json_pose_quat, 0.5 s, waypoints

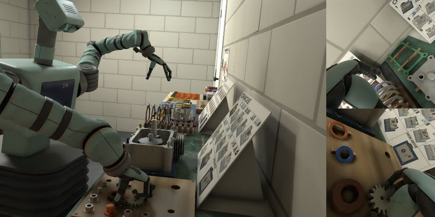R 513 -255 878, 0 -1 -100, 68 73 -1, 31, tips 13 9 91, 13 70 91, 5 36 62. L 352 423 1132, 0 0 -100, -99 -16 0, 81, tips 13 10 103, 18 -89 104, 3 -90 105. Camera 741 -872 1241, -26 95 -18, 96 28 6
{"right": {"position": [0.513, -0.255, 0.878], "rotation": [0.001, 0.364, 0.931, -0.003], "gripper": 0.031, "thumb": [0.013, 0.009, 0.091], "index": [0.013, 0.070, 0.091], "middle": [0.005, 0.036, 0.062]}, "left": {"position": [0.352, 0.423, 1.132], "rotation": [0.000, 0.760, -0.649, 0.001], "gripper": 0.081, "thumb": [0.013, 0.010, 0.103], "index": [0.018, -0.089, 0.104], "middle": [0.003, -0.090, 0.105]}}

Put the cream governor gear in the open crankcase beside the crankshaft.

{"right": {"position": [0.513, -0.255, 0.877], "gripper": 0.010, "thumb": [0.013, 0.016, 0.090], "index": [0.014, 0.061, 0.091], "middle": [0.005, 0.036, 0.059]}, "left": {"position": [0.353, 0.423, 1.132]}}
